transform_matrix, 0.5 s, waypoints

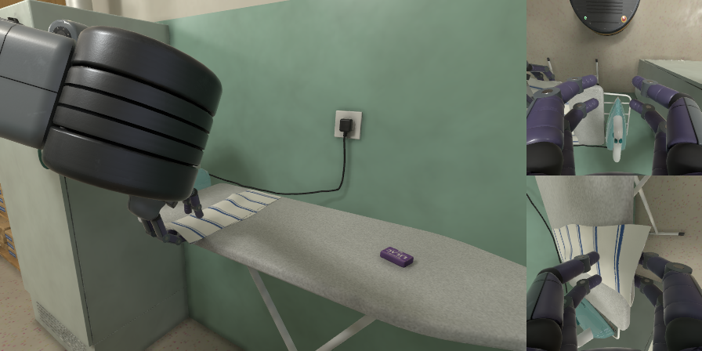R 559 -176 904, 67 -2 -75, -74 3 -67, 46, tips 22 -32 176, 22 33 176, -22 33 176, -22 -32 176. L 477 89 1076, 0 0 -100, 0 100 0, 55, tips 22 37 176, 22 -37 176, -22 -37 176, -22 37 176. Camera 67 -763 1240, 79 55 -27, 58 -82 1
right matrix: -0.035 -0.744 0.667 0.559 -0.999 0.030 -0.019 -0.176 -0.006 -0.667 -0.745 0.904; gripper: 0.046; thumb: 0.022 -0.032 0.176; index: 0.022 0.033 0.176; middle: -0.022 0.033 0.176; ring: -0.022 -0.032 0.176
left matrix: -1.000 -0.002 0.001 0.477 -0.002 1.000 0.001 0.089 -0.001 0.001 -1.000 1.076; gripper: 0.055; thumb: 0.022 0.037 0.176; index: 0.022 -0.037 0.176; middle: -0.022 -0.037 0.176; ring: -0.022 0.037 0.176

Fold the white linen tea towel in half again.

right matrix: -0.035 -0.745 0.666 0.555 -0.999 0.030 -0.019 -0.175 -0.006 -0.666 -0.745 0.912; gripper: 0.030; thumb: 0.022 -0.023 0.176; index: 0.022 0.025 0.176; middle: -0.022 0.025 0.176; ring: -0.022 -0.023 0.176
left middle: -0.022 -0.036 0.176
